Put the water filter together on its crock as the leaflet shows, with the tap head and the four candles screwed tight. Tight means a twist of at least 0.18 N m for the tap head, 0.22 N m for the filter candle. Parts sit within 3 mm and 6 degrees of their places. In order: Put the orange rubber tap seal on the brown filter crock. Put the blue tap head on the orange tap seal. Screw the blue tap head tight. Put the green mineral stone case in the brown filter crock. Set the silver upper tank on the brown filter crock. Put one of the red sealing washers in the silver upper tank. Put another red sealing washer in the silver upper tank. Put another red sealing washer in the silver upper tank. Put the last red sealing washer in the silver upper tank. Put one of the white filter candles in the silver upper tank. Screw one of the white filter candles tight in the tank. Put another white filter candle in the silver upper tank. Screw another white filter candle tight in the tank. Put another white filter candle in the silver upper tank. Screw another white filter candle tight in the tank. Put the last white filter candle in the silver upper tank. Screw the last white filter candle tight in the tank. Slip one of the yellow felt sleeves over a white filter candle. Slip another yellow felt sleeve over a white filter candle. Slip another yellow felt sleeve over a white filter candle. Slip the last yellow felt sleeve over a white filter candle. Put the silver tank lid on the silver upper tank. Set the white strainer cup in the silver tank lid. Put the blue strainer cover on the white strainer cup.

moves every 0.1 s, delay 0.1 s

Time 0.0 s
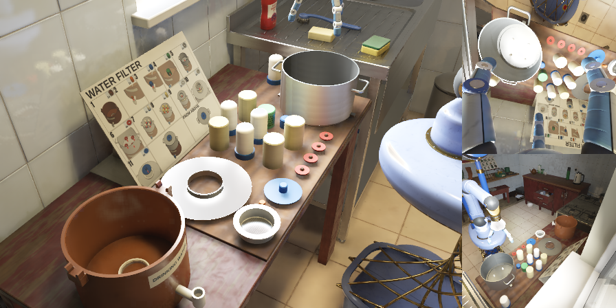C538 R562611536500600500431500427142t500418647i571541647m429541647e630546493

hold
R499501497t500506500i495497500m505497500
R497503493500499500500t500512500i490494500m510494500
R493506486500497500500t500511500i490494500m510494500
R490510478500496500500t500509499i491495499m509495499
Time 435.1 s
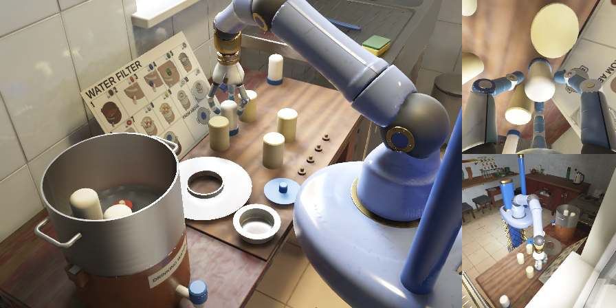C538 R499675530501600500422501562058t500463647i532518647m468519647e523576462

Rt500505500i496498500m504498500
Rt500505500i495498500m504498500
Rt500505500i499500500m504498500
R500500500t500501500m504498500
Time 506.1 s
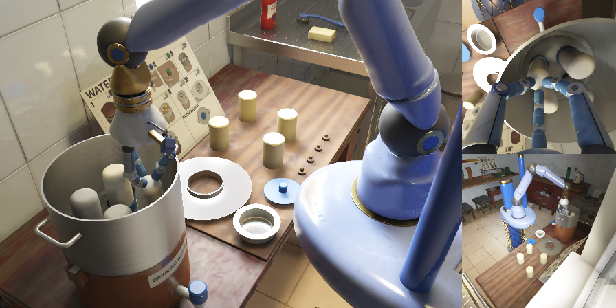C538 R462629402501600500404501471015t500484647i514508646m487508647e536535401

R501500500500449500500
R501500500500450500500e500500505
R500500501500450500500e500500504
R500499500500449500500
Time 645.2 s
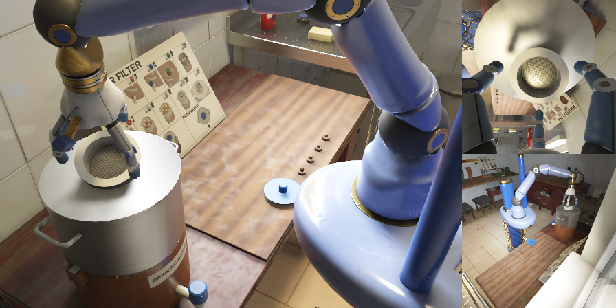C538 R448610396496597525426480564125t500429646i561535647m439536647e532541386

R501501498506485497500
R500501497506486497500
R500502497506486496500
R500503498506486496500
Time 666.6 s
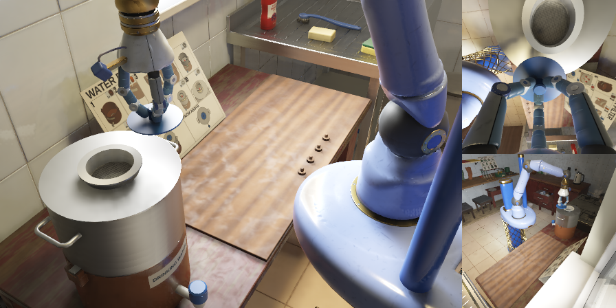C538 R465603412501600500459500591016t500485646i514508647m485508646e544531399

R463503471500497501500
R471508478
R480513485499499501500
R491514493
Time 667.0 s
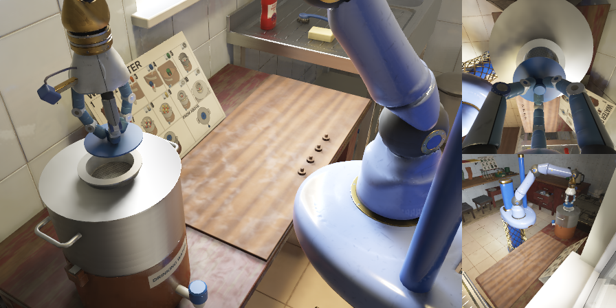C538 R449605399501600500456500590016t500485646i514508647m485508646e530540394

R498513498t500510495i484493491m515493492
R501508500t500509496i486494493m513494494
R502504500t500508496i486495493m512494494
hold
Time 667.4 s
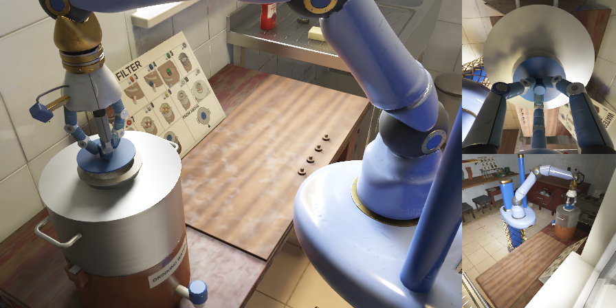C538 R447610397501600500455501589016t500485646i514508647m485508646e528542394

hold
hold
R500500501
hold
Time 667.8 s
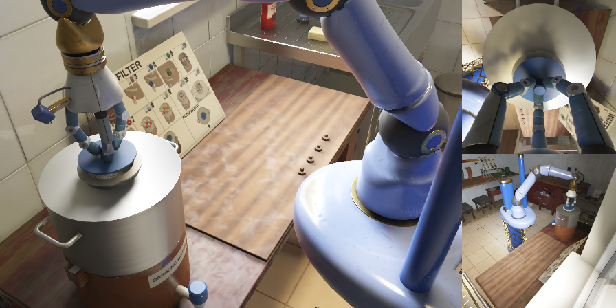C538 R447611397500600499455501589016t500485646i514509647m485508647e528541394

R500500500
R501501499501500500500
R501502499
R502503499501500500500i487494493m514495493
hold
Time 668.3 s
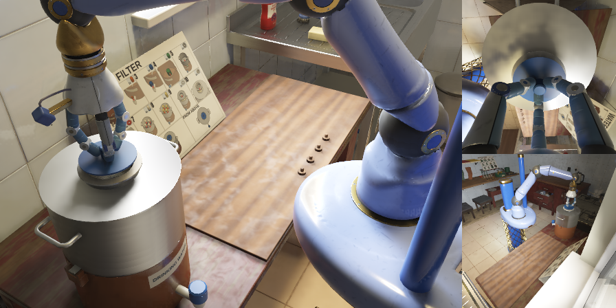C538 R448611397500600500455500589016t500485646i514509647m485508647e529541393

R501501499501500500500
hold
hold
R500500501
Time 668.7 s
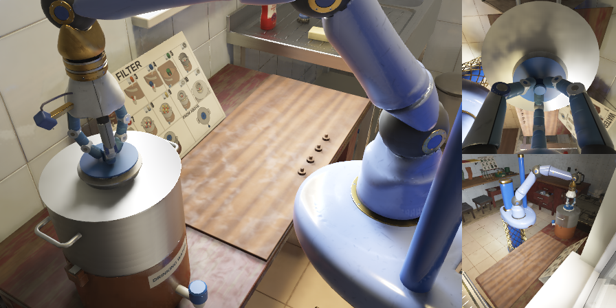C538 R448612397501600501455499589016t500485646i514509647m485509646e529541393

hold
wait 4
R500500500
R500501500
hold
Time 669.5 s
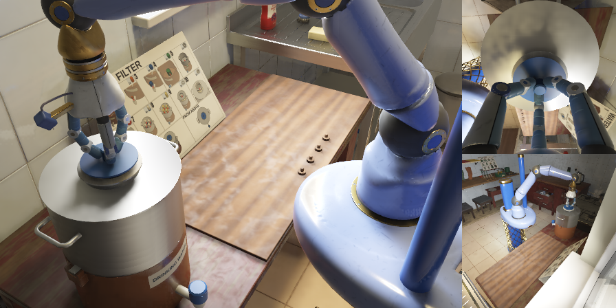C538 R448612397500600501455499589016t500485646i514509647m485509646e529541393

R500501499
R500501499
R500501500
hold
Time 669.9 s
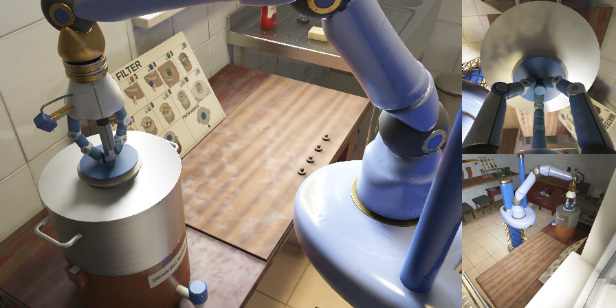C538 R448613397500600501455499589016t500485646i514509647m485509646e529541393

hold
R501500500
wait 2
R500500500
hold
R500502501
R500503501
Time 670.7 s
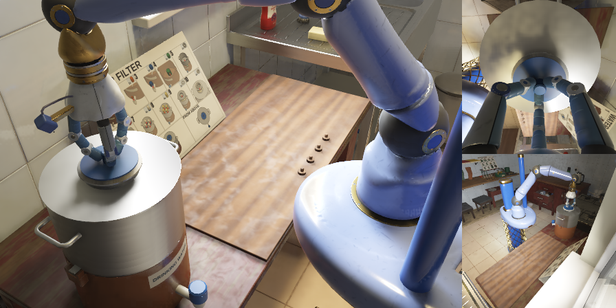C538 R448613397500600501455499589016t500485646i514509647m485509646e529541393

hold
R500501500
hold
hold
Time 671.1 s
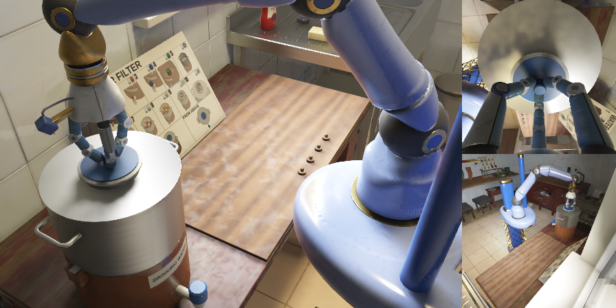C538 R448614397500600501455499589016t500485646i514509647m485509646e528542393

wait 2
R500500500
R501501500
hold
Rt500508497i485493493m515494493
Rt500509496i484492491m517493491
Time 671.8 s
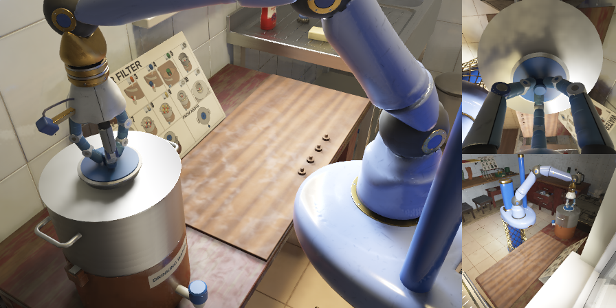C538 R448615397500600501455499589016t500486646i514508646m485509646e529541393

Rt500510495i482492490m518492490
Rt500511495i481491490m519492490
Rt500509496i484493491m517493491
Rt500510495i483492490m518492490
Ri482491490m519492489
R499500501t500509496i484493492m517493491
R498499501t500507497i486494493m515494493
Rm514495493
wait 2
R500500500t500503499i493497497m508497497
Rt500499500i499500500m501500500
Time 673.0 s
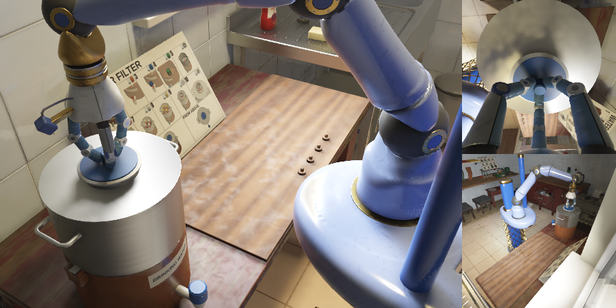C538 R448614397500600501455499589016t500485646i514508647m485509646e528542393

Ri501500500m499500500
Rt500499500i501501500m499501500
Rt500498500i501501500m499501500
Rt500497500i502502500m498501500
Rt500491500i507504500m493504500
Rt500486500i511506500m489506500
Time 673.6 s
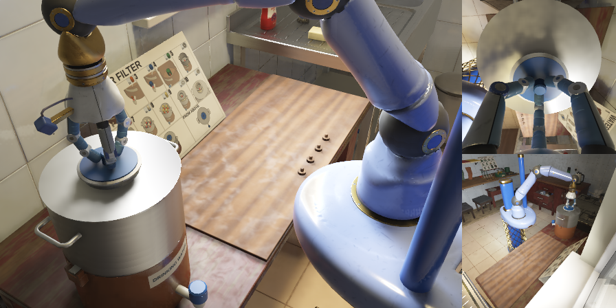C538 R447614397500600501455499589022t500482647i517510647m483510647e528542393

Rm491505500
hold
hold
hold
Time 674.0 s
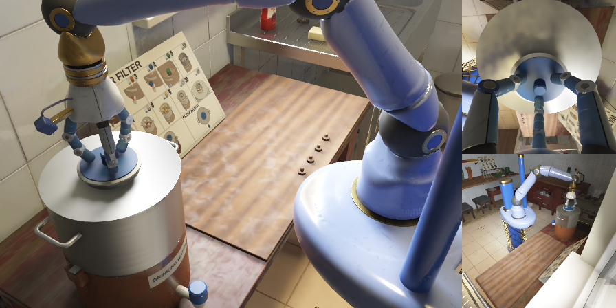C538 R447614397500600501455499589046t500469647i527515647m473516647e528542393

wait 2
R500497500t500495500i504502500m496502500
R500494500t500489500i509505500m491505500
R501489501t500485500i513508500m487508500
R501484501t500483500i515509500m485509500
